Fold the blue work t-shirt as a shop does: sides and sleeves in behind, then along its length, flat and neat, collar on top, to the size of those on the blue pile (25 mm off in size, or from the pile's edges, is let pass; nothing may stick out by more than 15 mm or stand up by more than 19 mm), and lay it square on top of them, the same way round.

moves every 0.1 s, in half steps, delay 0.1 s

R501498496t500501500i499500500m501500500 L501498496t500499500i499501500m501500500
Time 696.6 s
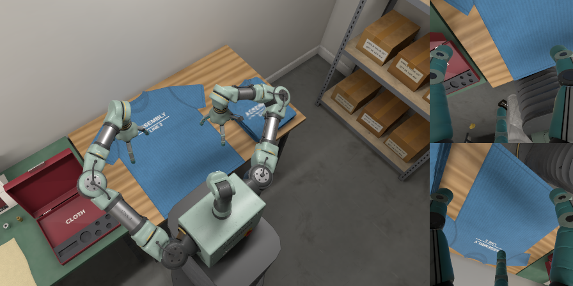C560 R519834467500600500426500432142t500418647i571541647m429541647e580803486 L426825439500600500573500568142t500582647i571459647m429459647e410777371

R499498496t500509500i492496500m508496500 L499498494500498500500t500491500i492505500m508505500
R495498493500498500500t500512500i490494500m510494500 L497498491500496500500t500488500i490506500m510506500
R488500490500494500500t500511500i491494500m509494500 L490500484500492500500t500489500i490505500m510506500
R480500487500490500500t500508499i491495499m509495499 L486500477500488500500t500492500i490505500m509505500
R471502481500484500500t500506500i491495500m509495500 L477502468500482500500t500494500i490505500m510506500
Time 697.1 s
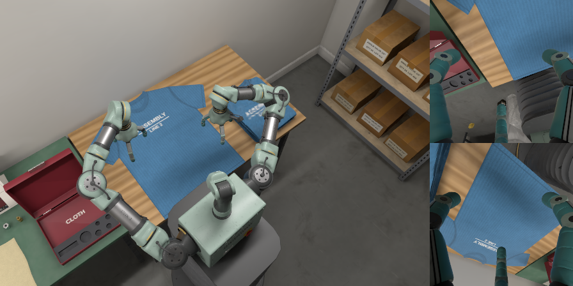C560 R518835467500600500427500432124t500430647i561535647m439535647e579803486 L425825439500600500572500570124t500570647i561465647m439465647e410778371

R462504475500480500500t500505500i491495500m509495500 L470502461500474502500t500495500i491506500m510506500
R454508470500476500500t500506500i490494500m510494500 L464504449502468502500t500495500i491506500m510505500
R447510463500472500500t500507500i490494500m510494500 L459504440502462502500t500493500i490506500m510506500
R442510460500468500500t500508500i490494500m510494500 L456504434502458502500t500492500i490506500m510506500
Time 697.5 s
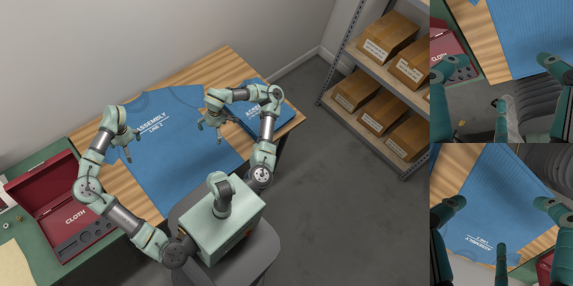C560 R512836464500600500434500424102t500437647i550529647m450529647e572803487 L421826433499600500562501578102t500563647i550471647m451472647e406778365

R439510455502464500500t500508500i490494500m510494500 L453506429500456502500t500491500i490506500m510506500
R439510455500464500500t500508500i490494500m510494500 L453506427500454502500t500491500i490506500m510506500
R439512453500464500500t500508500i496497500m504497500 L455508428500454500500t500492500i496502500m504502500
R441512454500464500500t500509500i495497500m505497500 L457506428500454502500t500492500i495502500m505503500
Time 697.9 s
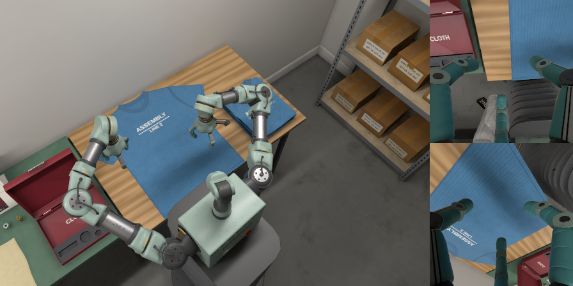C560 R503838457500600500450500413077t500448647i538522647m462522647e560803488 L413827422498600500541501591076t500552647i538478647m463478647e400780354

R441512452500464502500t500512500 L460506426500454502500t500489500
R443512452500464502500t500503500i493497499m507497499 L462506427500454502500t500496499i493504498m507504498
R443510452500466502500t500513497i481490494m519490494 L464508425502454502500t500487497i481511494m519511494
R443510452500466500500t500504499i496498499m504498499 L466508427502456502500t500496499i496502499m503502499
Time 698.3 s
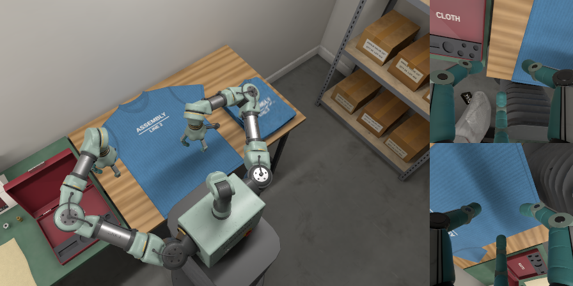C560 R493840450500600500469500405062t500459647i533519647m467519647e546804488 L406828410497600499516501599061t500541647i533481647m468481647e395782342

R445510450500466500500t500502500i505503501m495503501 L466508427502456502500t500498501i506497502m494497502
R445512450500464500500 L468508428500456502500
R447512451500464502500 L470508426500454502500i506497501
R447512451500464502500 L472508426500454502500i502499500
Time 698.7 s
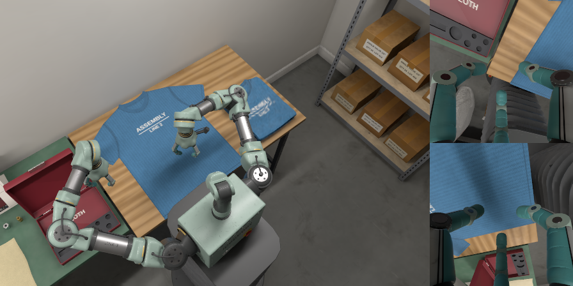C560 R483842442501600500489500401056t500463646i530518646m470518646e533803485 L400830398496600500490500599056t500537647i531482647m469483647e393785330

R447510451500464502500 L472508426502454502500m499499500
R447510451500464500500 L473508429502456502500
R449510451500464500500 L473510429502456502500
R449510451500464500500 L475510429502456502500
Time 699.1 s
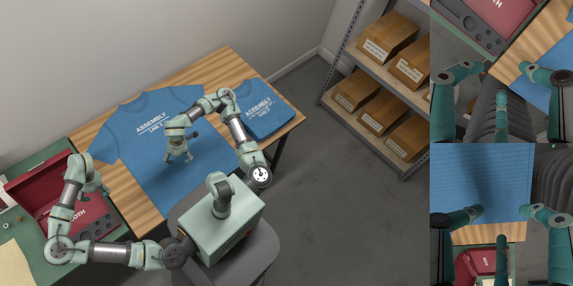C560 R475844435500600500507500400059t500462646i532519646m468519646e522803481 L396832388496600499467499594059t500538647i533481647m467481647e391788318

R452510449500464502500 L478510427502454502500
R452510447500466502500 L480510428502456502500
R454510446500466502500 L482508428502456502500
R456510446500466502500 L484510426502456502500
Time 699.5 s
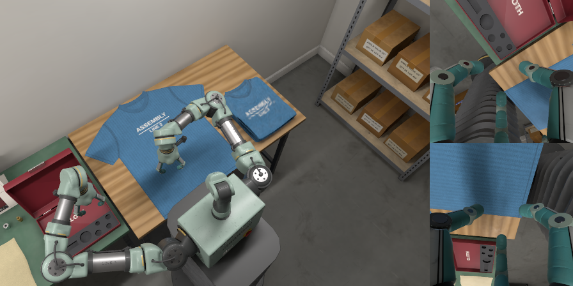C560 R465847425500600500530500405059t500462646i532519646m468519646e511803476 L391834374494600499442497581059t500538647i533481647m467481647e392792307

R459510444500464500500e442504460 L484508424502456502500
R461510443500464500500e442506458 L487510423502456502500
R462510439500464500500 L489510423502456502500
R464510437500464502500 L491512423502456502500
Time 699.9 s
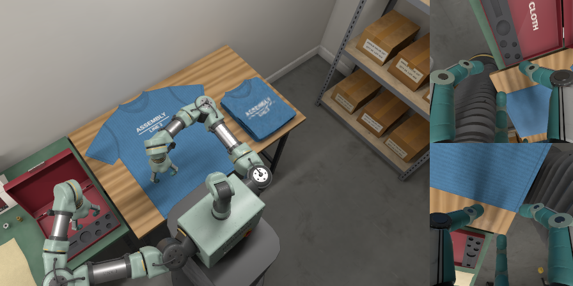C560 R458849416501600500548500413059t500462646i532519646m468519646e501803469 L388836362494600499423496564059t500538647i533481647m467481647e394797295

R464510435500464502500 L493512422502456502500
R466510436500466502500 L495512420502456502500
R468510434500466500500 L495510420502456502500
R471508432500466500500 L497512418502456502500
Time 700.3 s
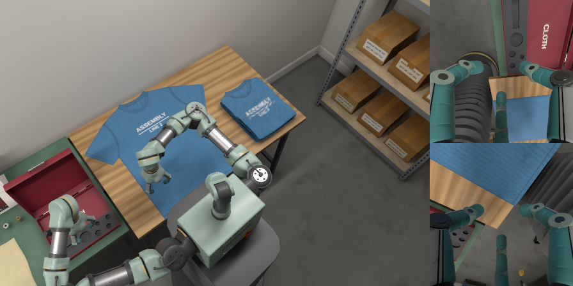C560 R451851405500600500565500424059t500462646i532519646m468519646e492803461 L386839349493600499410494542059t500538647i533481647m467481647e397802284

R471508432500464500500 L497512418502456502500
R471508430500464502500 L501514419502456502500
R473510431500464502500 L501512419504456503500
R475510429498464502500 L503512419504456503500
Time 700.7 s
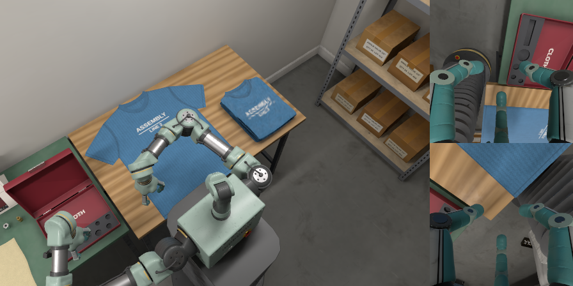C560 R446852394501600501579500439059t500462646i532519646m468519646e485802451 L385841335492600498402492518059t500538647i533481647m467481647e402810273

R475508429498466500500 L505512420503458505500
R479508434500468500500 L507512424502462502500
R482506440500472502500 L508512430502464502500
R486506451500476502500 L508508442502470502500
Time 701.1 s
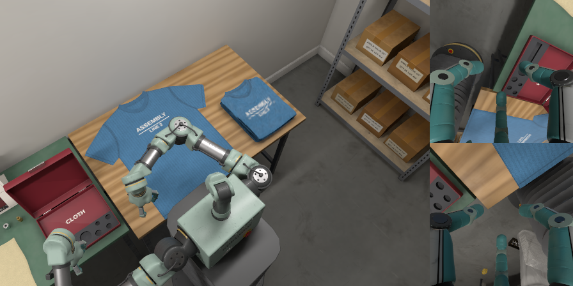C560 R441854382501600500590499456059t500462646i532519646m468519646e478802441 L385844322490600499401490493059t500538647i533481647m467481647e409818264

R489504460500480502500 L506506452502476502500
R493502468500486500500 L506502466500482502500
R495500479500490500500 L504500476500488500500
R498498488 L504498487
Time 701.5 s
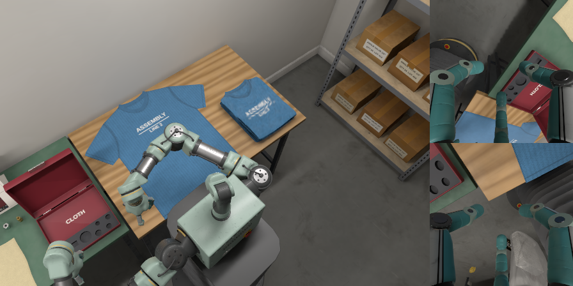C560 R438856375500600500595500468059t500462646i532519646m468519646e475801435 L386846313490599498403490478059t500538647i533481647m467481647e414822258

L503498492500496500500
R502498498
hold
hold
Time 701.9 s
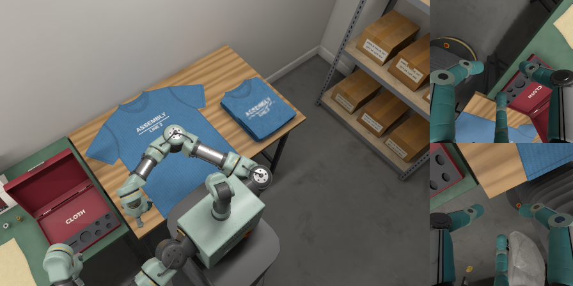C560 R438856373500600500595500470059t500462646i532519646m468519646e474801433 L386846312490599498404490475059t500538647i533481647m467481647e416822257

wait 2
R504496499 L506494499
R506496499e498510500 L506492499
Re498510500
hold
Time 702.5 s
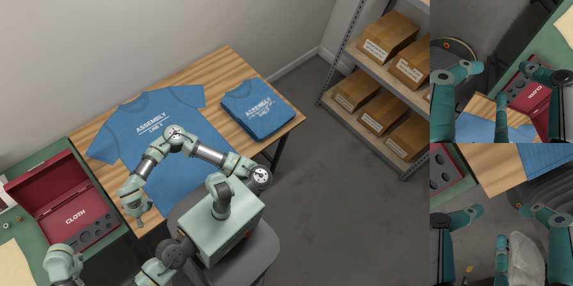C560 R438856373500600500595500470059t500462646i532519646m468519646e474801433 L386846312490599498404490475059t500538647i533481647m467481647e416822257

R504496501
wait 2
B500500499
B500500493
B500500485
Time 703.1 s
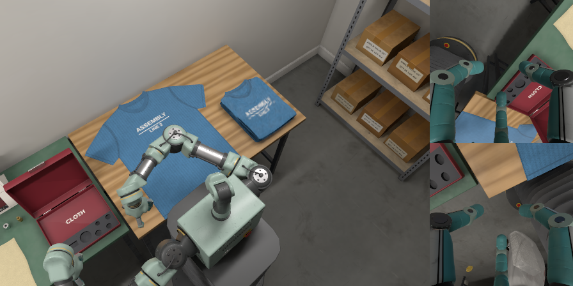C560 R438855373500600500595500470059t500462646i532519646m468519646e474802433 L386846312490599498404490475059t500538647i533481647m467481647e416821257

L504496501 B499499474
B499499465
B499499455
B499499447
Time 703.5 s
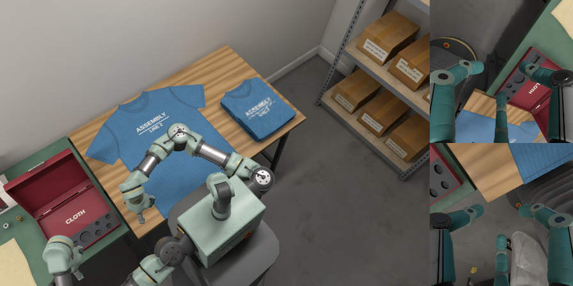C560 R439855377500600500594500465059t500462646i532519646m468519646e480802436 L384846318490599498403490479059t500538647i533481647m467481647e410821264

B499499439
B499499433
B499499426
B499498421
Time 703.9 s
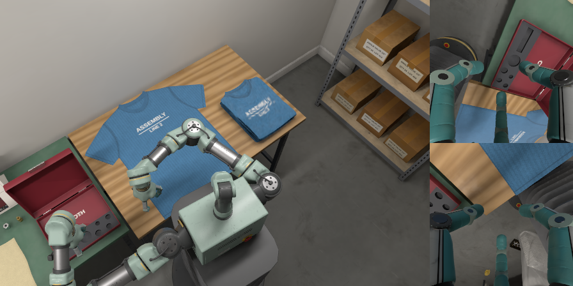C560 R446855392500600500586500449059t500462646i532519646m468519646e494802442 L381846344490599500401490497059t500538647i533481647m467481647e398821284

B499498416
B498498414
B498498411
B498498411
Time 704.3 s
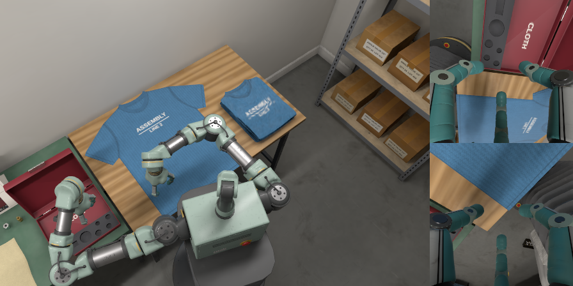C560 R457855409500600500572500431059t500462646i532519646m468519646e516802447 L383846376490599502402490519059t500538647i533481647m467481647e386821314

B499498411
B498498413
B498498415
B498498418
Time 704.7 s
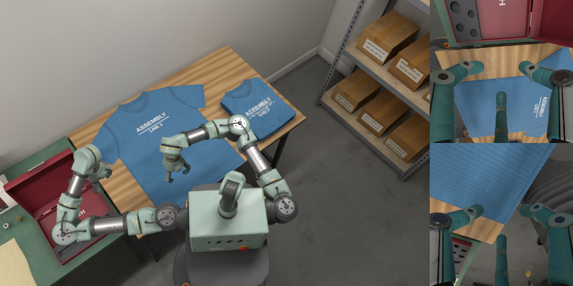C560 R474855423500600500553500415059t500462646i532519646m468519646e540802446 L394846410491599505410490543059t500538647i533481647m467481647e382821349

B499499423
B499499429
B499499436
B499499443
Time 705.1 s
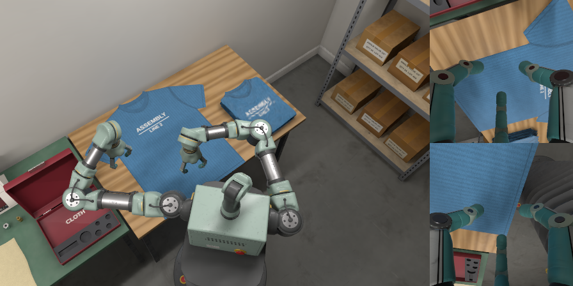C560 R491855433500600500534500406059t500462646i532519646m468519646e560802441 L410845437492599507422490561059t500538647i533481647m467481647e385821380

B499499451
B499499459
B499499469
B500499479
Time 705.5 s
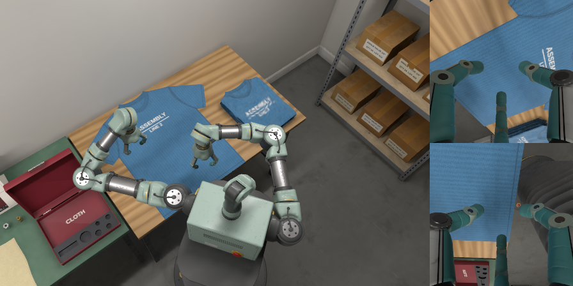C560 R501855436500600500521500402059t500462646i532519646m468519646e573802435 L422846451493599508430490571059t500538647i533481647m467481647e390821400

B500500489
B501501492
B501503486
B503506473
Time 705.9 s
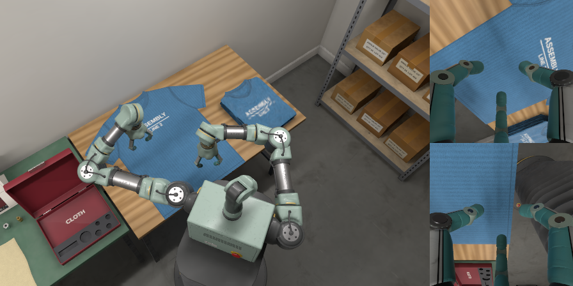C560 R506855438500600500516500401059t500462646i532519646m468519646e576802432 L428845457493599508434490575059t500538647i533481647m467481647e393821406

B504509458
B506512445
B507514434
B508516426
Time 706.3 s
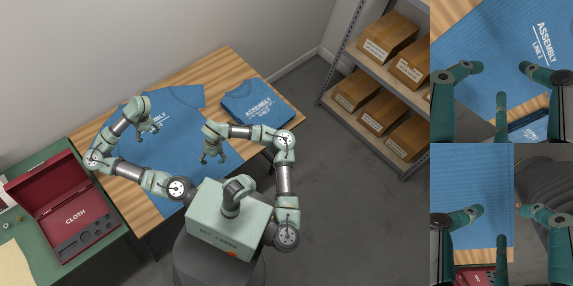C560 R513855442500600500505500400059t500462646i532519646m468519646e582802430 L437845469494599509442490581059t500538647i533481647m467481647e397821422

B508517421
B508518419
B509518419
B509517422
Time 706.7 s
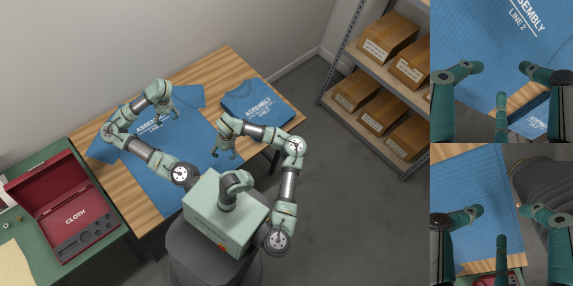C560 R527855449500600500484500401059t500462646i532519646m468519646e592802422 L459846491496599510461490591059t500538647i533481647m467481647e409821454

B508515428
B506513437
B505511449
B504508462
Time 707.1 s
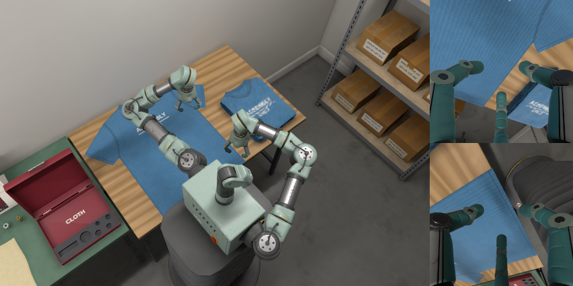C560 R542856452500600500465500407059t500462646i532519646m468519646e601802413 L484846508498599510480490597059t500538647i533481647m467481647e428821481

B503505477
hold
hold
hold
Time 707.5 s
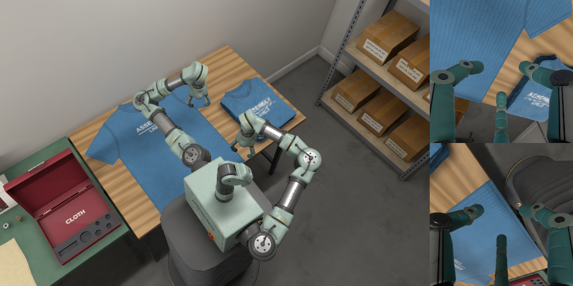C560 R548855453500600500458500409059t500462646i532519646m468519646e603802409 L494846512499599510488490599059t500538647i533481647m467481647e436821490

hold
hold
hold
B500500502
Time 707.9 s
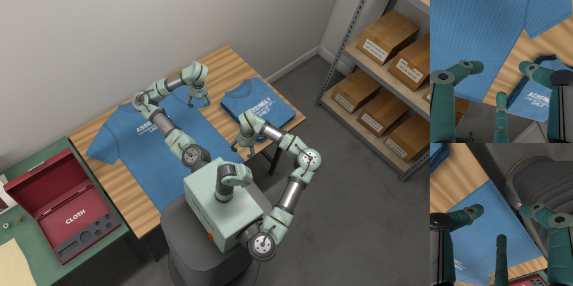C560 R548855452500600500458500409059t500462646i532519646m468519646e603802409 L494846512499599510487490599059t500538647i533481647m467481647e436821490

B500500514
B500500532
B500500548
B500500553
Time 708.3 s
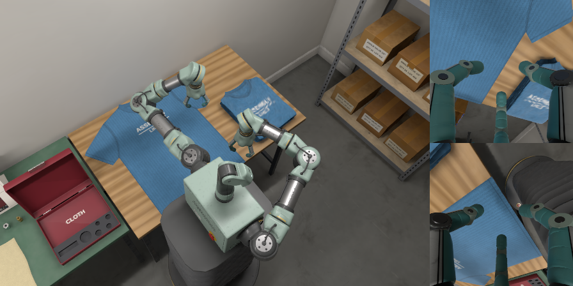C560 R545855454500600500461500408059t500462646i532519646m468519646e601802412 L489845511498599510484490598059t500538647i533481647m467481647e431821487

B500500548
B500500532
hold
hold
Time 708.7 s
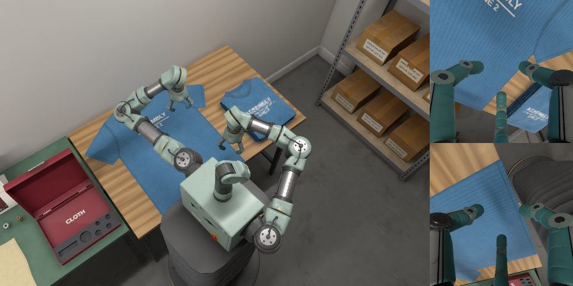C560 R534855456500600500473500404059t500462646i532519646m468519646e595802423 L471846507498599510472490595059t500538647i533481647m467481647e417821475

hold
hold
hold
R496500497t500503500i498498500m502498500 L496498501t500496500i497502500m504502500
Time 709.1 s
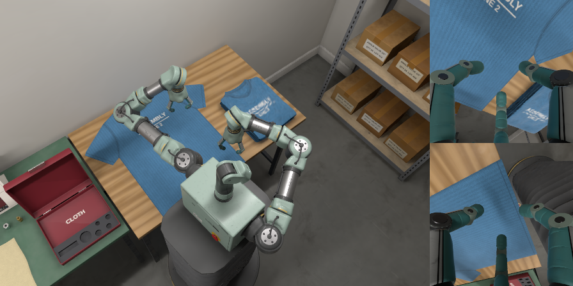C560 R534855456500600500473500404059t500462646i532519646m468519646e595802423 L471845506497599510471490595059t500538647i533481647m467481647e417821474

R499502496t500504500i496497500m504497500 L495500507500498500500t500496499i495503499m505503499
R499508496t500500501i500499500m500499500 L491504517500496500500t500486496i484509495m517510494
R499512496500502500500t500507499i491495498m509495498 L483508528500494500500t500497499i497502499m504502499e498496498
R494520497t500502500i499499500m501499500 L475516540498490500500t500490497i489506496m512507496e493494493
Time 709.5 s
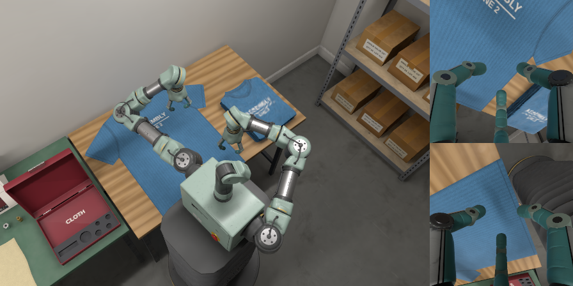C560 R534856456500600500473500404053t500465646i530517646m470517646e595803423 L470846508497599510470490595045t500531646i526485645m474485645e417822474

R490526496t500507498i491495498m509495498 L469522552498488502500t500505502i506496503m493496503e493488495
R488534496502502500500t500498501i502502501m498502501 L463530563498486502500t500505502e496490497
R488538496502504500500t500498501 L459536572498484502500e500490502
R491542494 L457540578498484500500e503492505
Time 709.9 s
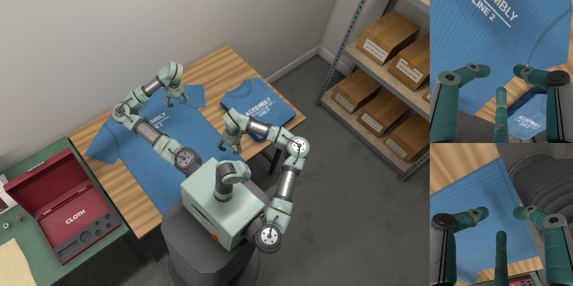C560 R532860456500600500472500404041t500470646i524514645m476514645e594806424 L465850516496600508464491593043t500530646i525485646m475486646e416820473

R489544494500504500500 L454544580498482500500
R489544492500504500500i501500500m499500500 L454548580500484500500i501500500
R489544490500504500500 L453552577500482498500
R489544490500504500500 L455554576500484498500
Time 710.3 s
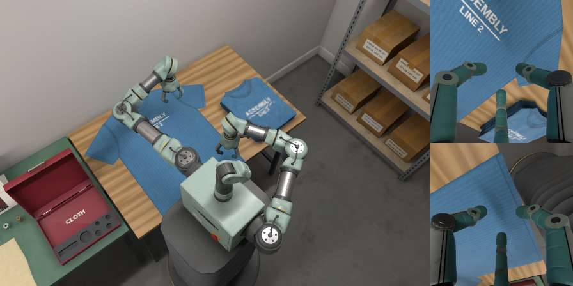C560 R531868456500600500470500405049t500467647i528517646m472517646e594811425 L458858529496600505456493589049t500533647i528483647m472484647e417819474

R489544490500504500500 L455558574500484498500
R490544488500504500500 L458560572500486498500
R490544488500504500500 L456564570500486498500
R490544488502504500500 L459566566500486498500
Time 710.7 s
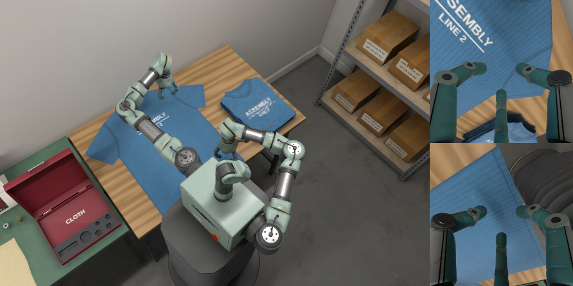C560 R529876455500600500468500405049t500467647i528516646m472516646e593817425 L450868542496600504448495585049t500533647i529483647m471484647e420819478

R490542488 L459566562500486498500
R492538488500504500500 L464562557500488498500
R491534490 L468556547500490498500
R493528493500504500500 L473546538502492500500
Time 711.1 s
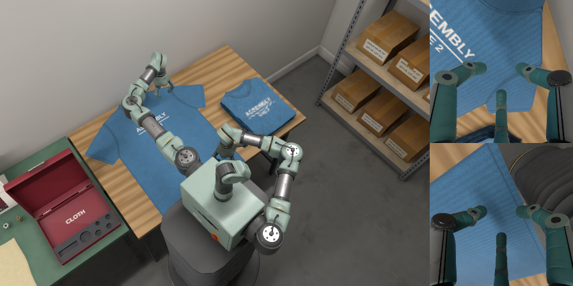C560 R527883453500600500466500406049t500467647i528516646m472516646e592822425 L443879553497600503441496581050t500533647i529483647m471484647e425819483

R495522493 L479538529502494500500
R497514493 L487526520502496500500
L490516511
R499502496 L495506503500498500500
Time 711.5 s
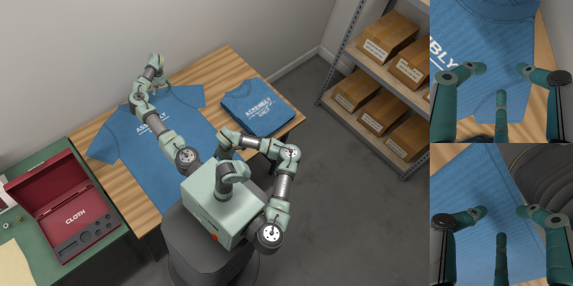C560 R526888453500600500465500407049t500467647i528516646m472516646e591826425 L439887559498600503438496578050t500533647i529483647m471484647e431819488

hold
hold
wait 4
L503496496
hold
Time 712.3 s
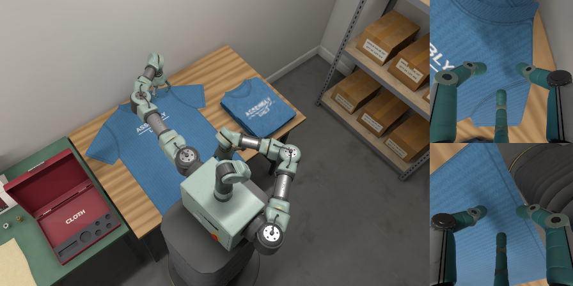C560 R526888452500600500464500407049t500467647i528516646m472516646e591826425 L438888560498600503437497578050t500533647i529483647m471484647e432819489

hold
R501500496 L501496496
R501504496 L498500500
R501510496 L493506503500500498500
R500516498 L491512507498500498500
R500522498 L488518510496500497500
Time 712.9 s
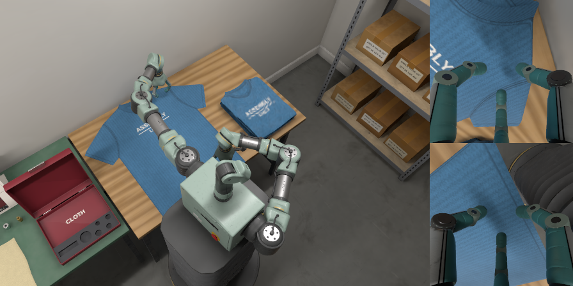C560 R526889452500600500465500407049t500467647i528516646m472516646e591827425 L438889561498600503437497578050t500533647i529483647m471484647e432819489

R500528498 L488524512496500497500
R500534498 L488530512
R500538498 L488534510498500498500
R498538498 L491536507
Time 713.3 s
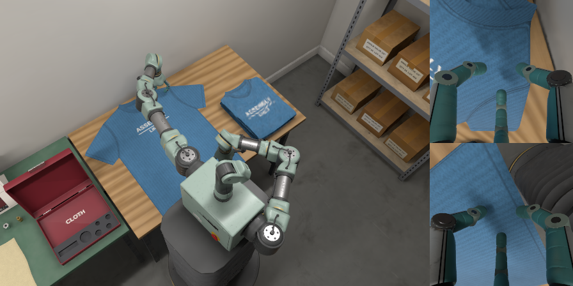C560 R526894452500600500465500406050t500467647i528516646m472516646e591830425 L436893563500600500437499578050t500533647i529483647m471484647e438821493

R499534496e492536497 L493534505
R499530496e494528497 L496530501
R501524496e499524496 L498524498
R500516498 L501516496
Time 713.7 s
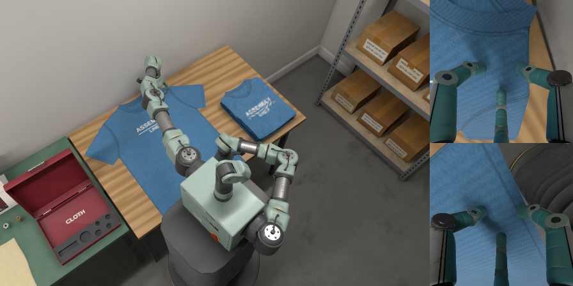C560 R526900452500600500464500407050t500467647i528516646m472516646e590835424 L435900565500600500437500578050t500533647i529483647m471484647e444825496

R500510498 L501510494
hold
R500506498
hold
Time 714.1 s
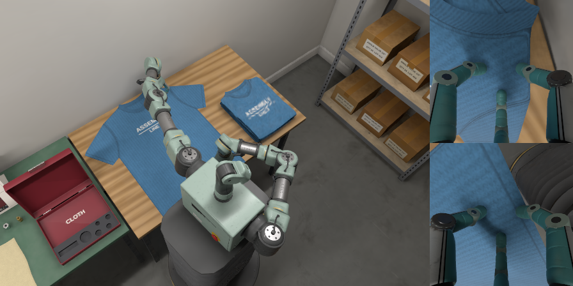C560 R526902452500600500465500407050t500467647i528516646m472516646e590836424 L435902565500600500437500578049t500533647i528484646m471484647e446827497

Rm500501501
Ri500501501
Li500499501
Rt500505500i497498501m504498501 Lt500495500i496502500m504502500
R500504498i496498500m504498500 L501502496
Rt500506500m505498500 Lt500495500
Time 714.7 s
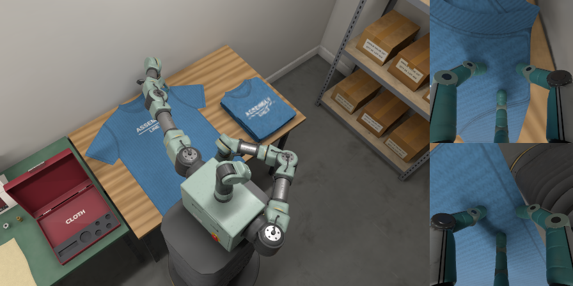C560 R526902452500600500465500407049t500468647i528516646m472516647e590836424 L435902565500600500437500578049t500532647i528484646m471484646e447827497

R502504498t500506500i495498500m505497500 Lt500495500i496502500m504502500
Rt500506500 Lt500495500m504502500
Rt500506500i496498500m505497500 Lt500495500i496502500m504502500
R502504498t500506500i495497500m506497500 Lt500495500i496502500m505502500
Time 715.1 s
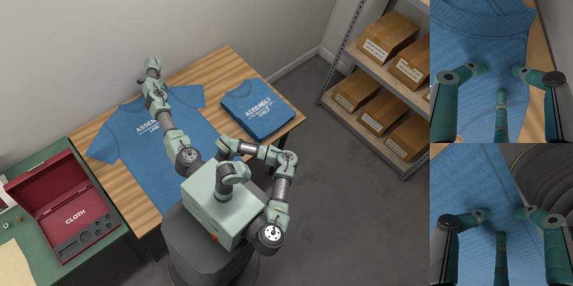C560 R526902452500600500465500406040t500474647i525514647m474515647e590836424 L435902565501600500437500578041t500526647i527485646m474485647e447827497

Rt500506499 Lt500495500i496502500m505502500
Rt500507499i495497500m502499499 L501502496t500495500i496502500m505503500
Rt500506499i495497500 Lt500494500i495502500m505503500
Rt500505500i495497500 Lt500494500m505503500
